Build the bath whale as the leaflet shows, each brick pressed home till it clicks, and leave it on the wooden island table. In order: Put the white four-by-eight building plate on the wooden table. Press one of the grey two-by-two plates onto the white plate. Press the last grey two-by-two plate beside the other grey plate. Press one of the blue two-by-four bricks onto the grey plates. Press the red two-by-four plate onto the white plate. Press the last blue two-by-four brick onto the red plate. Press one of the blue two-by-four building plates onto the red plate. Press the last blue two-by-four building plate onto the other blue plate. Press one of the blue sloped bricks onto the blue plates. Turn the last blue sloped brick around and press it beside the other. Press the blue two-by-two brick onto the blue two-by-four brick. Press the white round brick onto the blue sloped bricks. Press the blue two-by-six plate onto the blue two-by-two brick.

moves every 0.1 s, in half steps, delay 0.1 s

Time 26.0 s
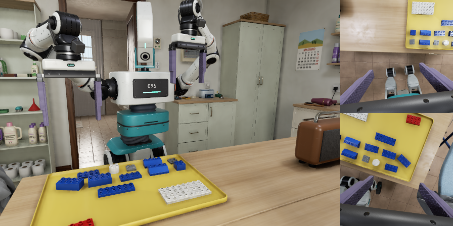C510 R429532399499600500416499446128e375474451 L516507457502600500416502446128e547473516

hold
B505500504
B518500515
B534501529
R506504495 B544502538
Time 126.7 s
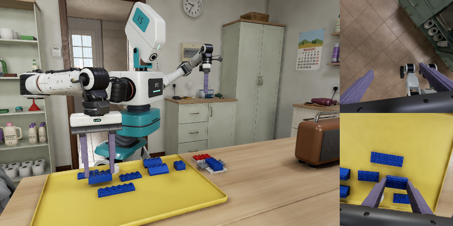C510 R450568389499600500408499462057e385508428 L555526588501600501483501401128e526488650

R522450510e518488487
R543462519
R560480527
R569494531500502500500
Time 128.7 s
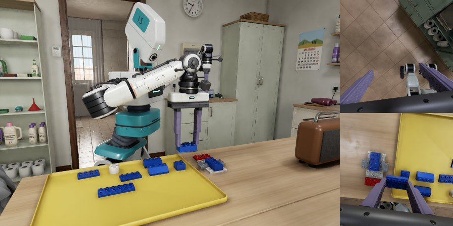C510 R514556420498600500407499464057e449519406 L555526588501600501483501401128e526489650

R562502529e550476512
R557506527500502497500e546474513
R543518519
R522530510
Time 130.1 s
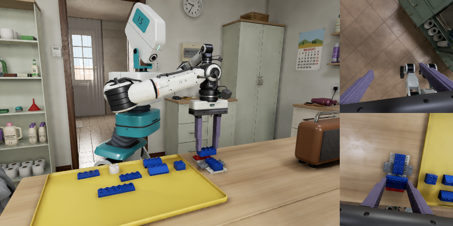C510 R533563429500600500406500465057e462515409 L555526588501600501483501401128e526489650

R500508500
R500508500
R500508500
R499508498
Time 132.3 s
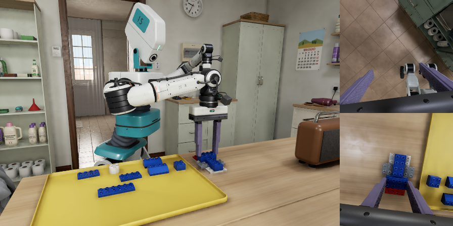C510 R533568428500600500406500465057e461517409 L555526588501600501483501401128e526489650

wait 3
R502500499
hold
hold
R500502500
R500504500
hold
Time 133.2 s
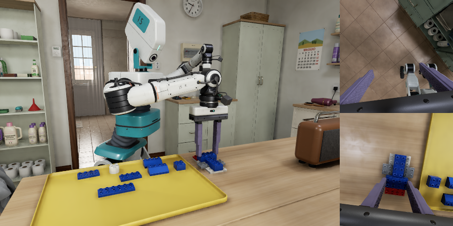C510 R533568428500600500406500465057e461517409 L555526588501600501483501401128e526489650

R500502500
R500502500
R500504500
hold
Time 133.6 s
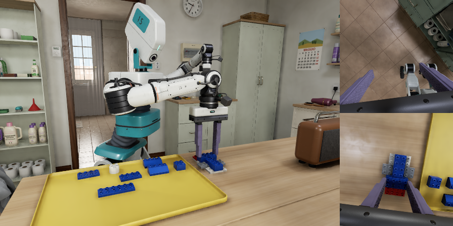C510 R533569428500600500406500465057e461517409 L555526588501600501483501401128e526489650

hold
R500504500
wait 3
R500504500500502500500
hold
hold
R500502500
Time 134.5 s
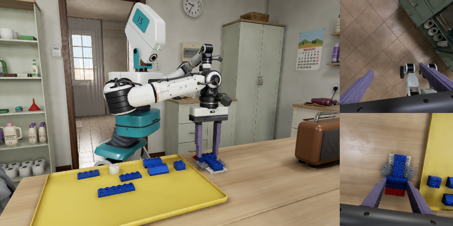C510 R533569428499600500406499466057e462517409 L555526588501600501483501401128e526489650

R500498500
R499498498500498500500
hold
hold
R498500501
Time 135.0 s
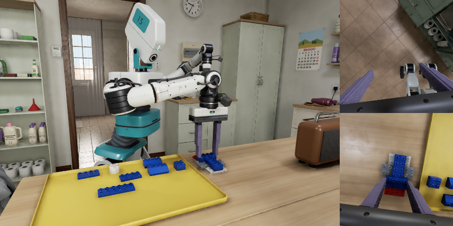C510 R533569428499600500406499465057e461517409 L555526588501600501483501401128e526489650

hold
R500502500
hold
hold
R500502500
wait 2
R500506500
R500510500
R500516500
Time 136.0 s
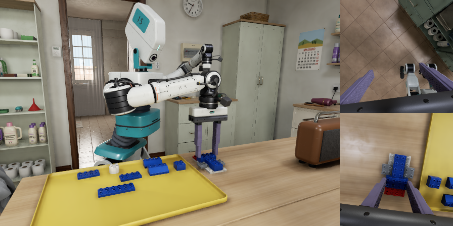C510 R533569428499600500406500465057e461517409 L555526588501600501483501401128e526489650

R500522500
R500528500
R500532500
R500530500
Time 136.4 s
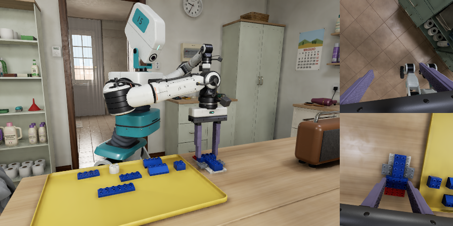C510 R533570428500600499406500465057e461518409 L555526588501600501483501401128e526489650

R500532500
R500534500
R500536500
R500538500
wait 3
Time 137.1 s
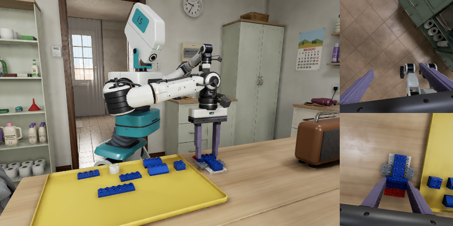C510 R533570428500600499406500465057e461518409 L555526588501600501483501401128e526489650

hold
R500540500
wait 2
R500530500
R500522500
R501516502
R501510502
R501506502
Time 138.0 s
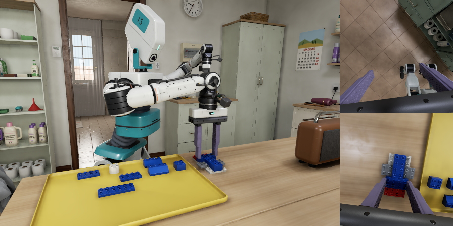C510 R533570428500600499406500465057e461518409 L555526588501600501483501401128e526489650

R501504502
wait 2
R498502501
R498500501
hold
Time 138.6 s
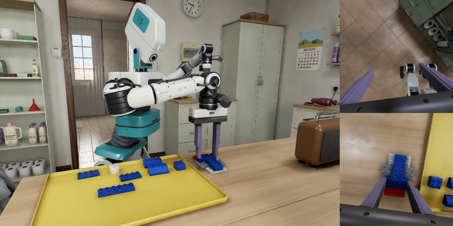C510 R533570428500600500406500465057e461518409 L555526588501600501483501401128e526489650

R500500500501500502500
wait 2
R500502500500500500514
R500500500500500500511
hold
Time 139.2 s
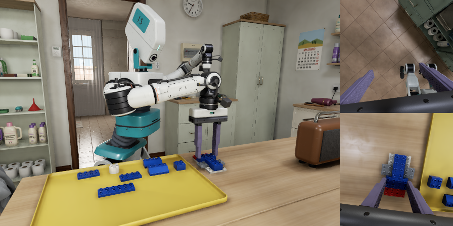C510 R533570428499600500406499465057e461518409 L555526588501600501483501401128e526489650

hold
hold
hold
hold
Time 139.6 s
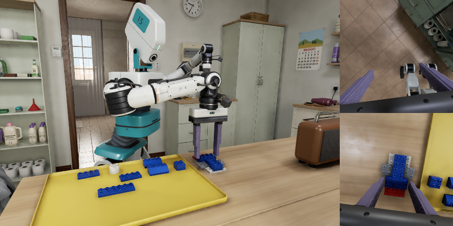C510 R533570428499600500406499465068e461518409 L555526588501600501483501401128e526489650

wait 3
R500488500
R499472498
R493456495
R485450492
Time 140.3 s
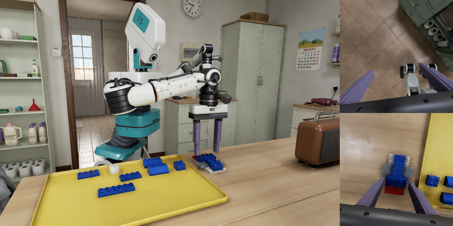C510 R533567428499600500406499465068e462517409 L555526588501600501483501401128e526489650

R465464480500498500500
R444484472
R431496469500498500500
R429500466
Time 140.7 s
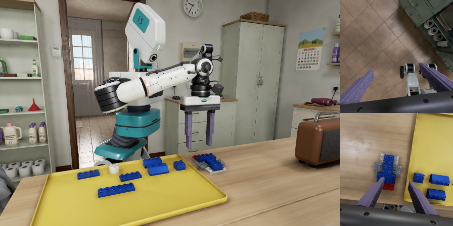C510 R523559423500600500407500464068e455515407 L555526588501600501483501401128e526489650

R430500465501496502500
R430500465
R430500465
R432500464498498501500
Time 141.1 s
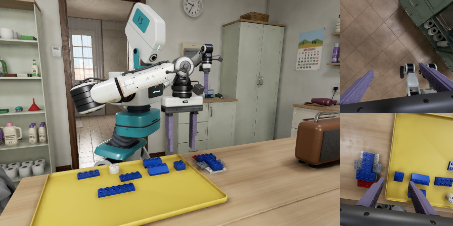C510 R507559415500600500408500462068e438516406 L555526588501600501483501401128e526489650

R432500466498496501500
R430500468501496502500
R429500466
R430500468500498500500
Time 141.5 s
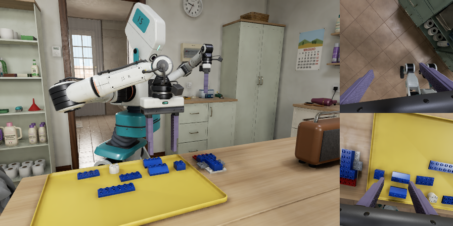C510 R492559408500600500409500460068e421515408 L555526588501600501483501401128e526489650

R430500470498496501500
R431500469
R437506470501498502500e447504521
R445514473
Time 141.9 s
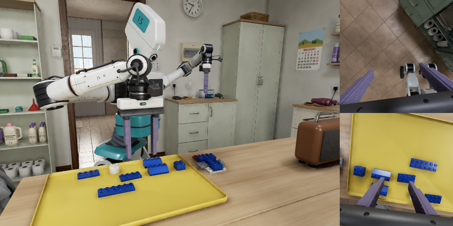C510 R476559401500600500409500458068e406514413 L555526588501600501483501401128e526489650

R467526483
R485536495498500501500
R495534497
R499524498
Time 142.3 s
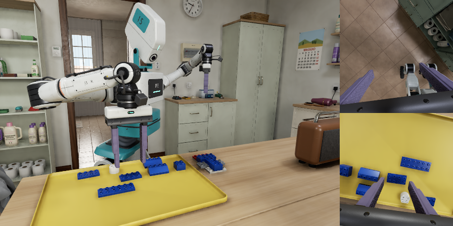C510 R470565398499600500410499457068e399515417 L555526588501600501483501401128e526489650

R500512500
hold
hold
R498502501
R498504501
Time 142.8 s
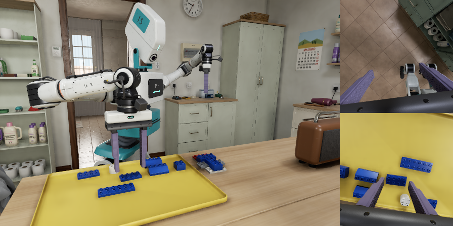C510 R470568398499600500410499457068e398515417 L555526588501600501483501401128e526489650

R500508500
R500510500
R501508502
R501508502
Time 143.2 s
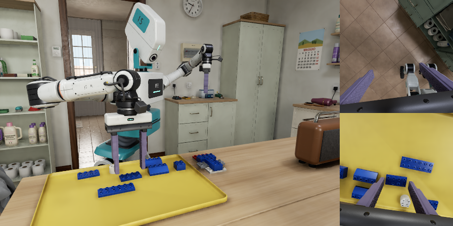C510 R470569398499600500410499457068e398514417 L555526588501600501483501401128e526489650

R500510500
R500510500
R502510499
R502510499
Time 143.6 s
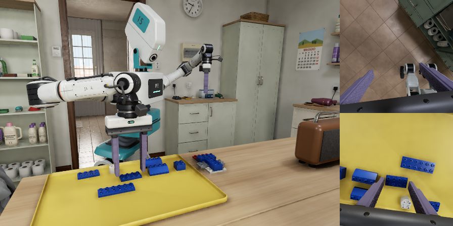C510 R470572398499600500410499457068e397514417 L555526588501600501483501401128e526489650

R500510500
hold
R500504500
hold
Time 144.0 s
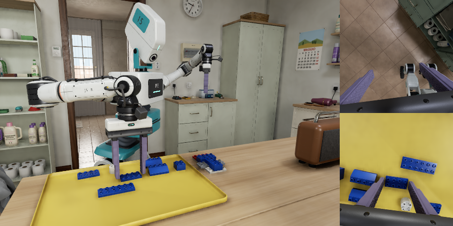C510 R470573398499600500410499457068e397514418 L555526588501600501483501401128e526489650

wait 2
R500500500500498500460
R500500500500498500460
R500500500500500500460
hold
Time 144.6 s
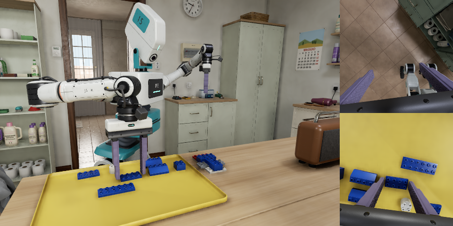C510 R470574398499600500410499456068e397514418 L555526588501600501483501401128e526489650

hold
R500500500500500500490
R500500500500500500490
R500500500500500500490
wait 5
R500486500
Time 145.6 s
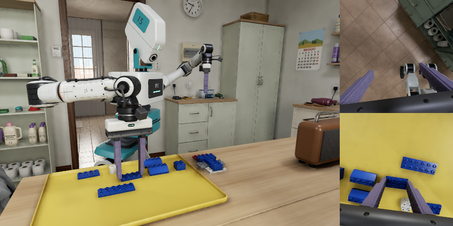C510 R470574398499600500410499457057e397514418 L555526588501600501483501401128e526489650

R500472500
R501458502
R505448503
R518448511
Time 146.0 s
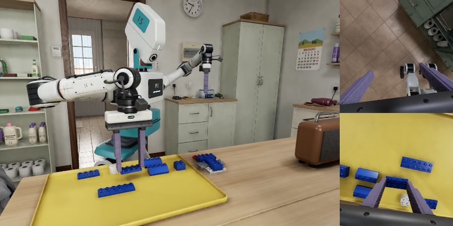C510 R470566398499600500410499457057e398514417 L555526588501600501483501401128e526489650

R534456521501502502500
R549474532
R557492538500502500500
R559500541500504500500
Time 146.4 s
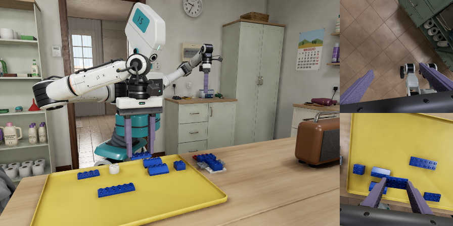C510 R479558404499600500409499458057e406514413 L555526588501600501483501401128e526489650

R562500542
R562500542
R562500539500502497500
R562500539
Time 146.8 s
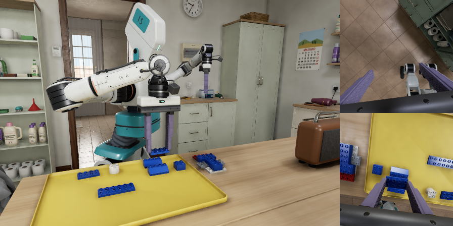C510 R491558412498600500409499459057e419515408 L555526588501600501483501401128e526489650

R561500540502502499500e566498491
R562500542500502500500
R564500540500502500500e568496497 Le500502500
R562502539500502500500
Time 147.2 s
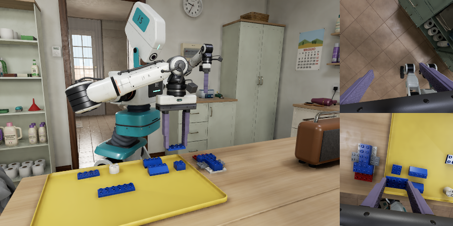C510 R506558422499600500408499461057e435515406 L555526588501600501483501401128e526488650

R561500537500502497500
R561500537500502497500
R559500539500502500500
R558506537500502500500
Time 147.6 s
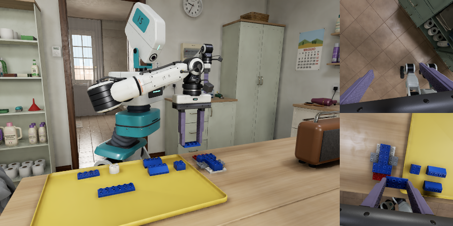C510 R520558430499600500407499463057e450515407 L555526588501600501483501401128e526489650

R551512532
R533524520500502497500
R516534510
R505532503
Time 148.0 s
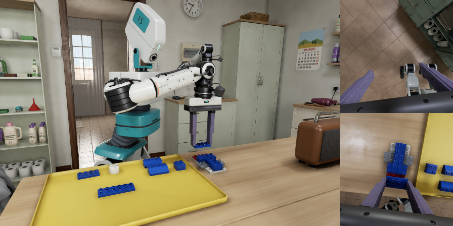C510 R529562436499600500407499464057e462516409 L555526588501600501483501401128e526489650

R501524502500500500500
R500512500
hold
hold
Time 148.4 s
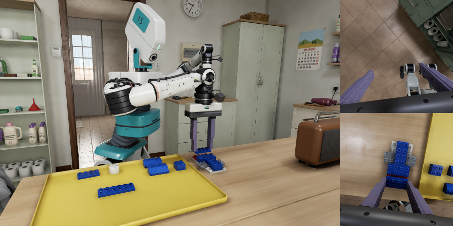C510 R530567437499600500407499464057e462518409 L555526588501600501483501401128e526489650

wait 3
R502504499
R502506499
R502508499
R502506499
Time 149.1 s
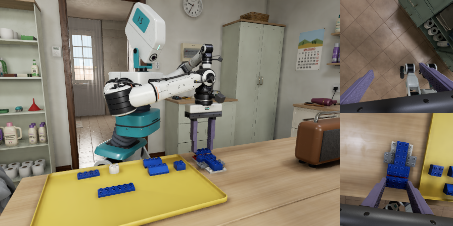C510 R530567436499600500407499464057e462518409 L555526588501600501483501401128e526489650

R500506500
R500506500
R500504500
R500502500
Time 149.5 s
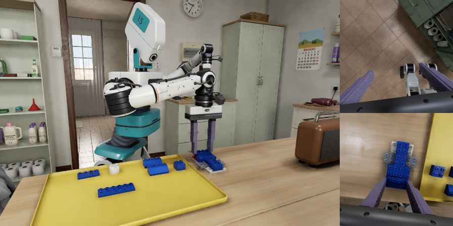C510 R530569436499600500407499464057e461519409 L555526588501600501483501401128e526489650

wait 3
R500502500
hold
R500504497500502500500
hold
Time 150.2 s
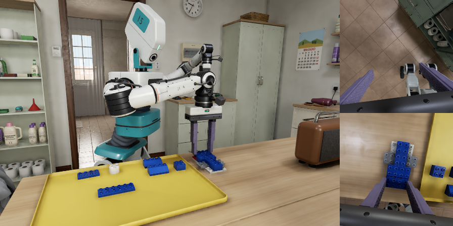C510 R530569436499600500407500464057e461519409 L555526588501600501483501401128e526489650

R499502498
R500502500
R500502500
hold
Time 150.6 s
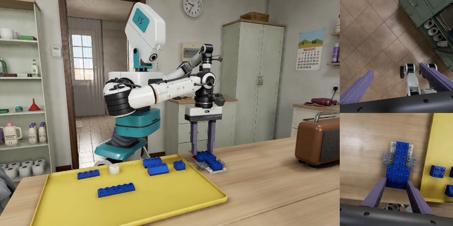C510 R530570436499600500406500465057e461519409 L555526588501600501483501401128e526489650

hold
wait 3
R497500500500498500500
hold
hold
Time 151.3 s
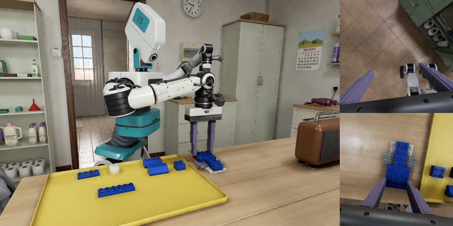C510 R530570436499600500407500464057e461519409 L555526588501600501483501401128e526489650

hold
R500502500
hold
R500502500
R500502500
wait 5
R500500500
hold
R501500502
hold
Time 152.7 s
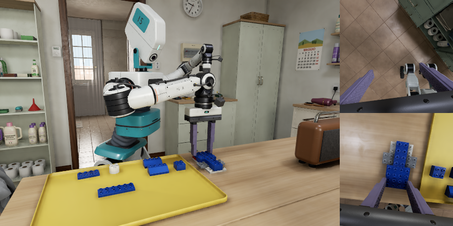C510 R530570436500600500407500464057e461519409 L555526588501600501483501401128e526489650

hold
R500502500
hold
hold
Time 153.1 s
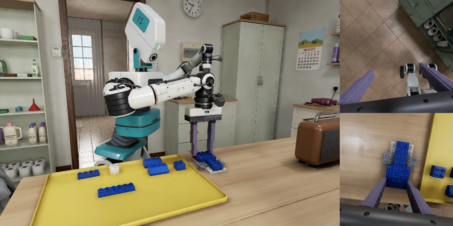C510 R530570436499600500407500464057e461519409 L555526588501600501483501401128e526489650

R500502500
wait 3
R500506500
R500512500
R500518500
R500522500
R500528500
R500530500
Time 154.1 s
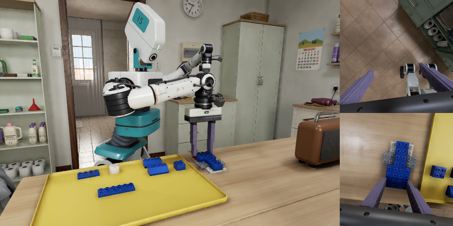C510 R530571436500600500407500464057e461519409 L555526588501600501483501401128e526489650

R500528500
R500532500
R500534500
hold
R500536500
